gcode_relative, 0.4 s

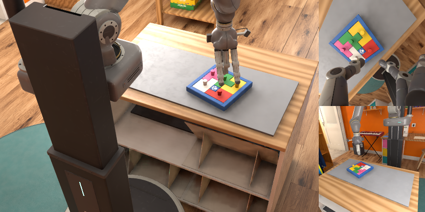R 500 -268 193, -4 -3 -100, -84 -54 5, 39, tips 0 -32 176, 30 125 157, 0 30 178, -30 122 160. Camera -698 -673 1170, 63 37 -69, 46 -89 -6

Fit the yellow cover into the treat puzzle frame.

G91 G1 X0.8 Y1.2 Z-0.9 A0.0 B0.0 C0.0 S38.9
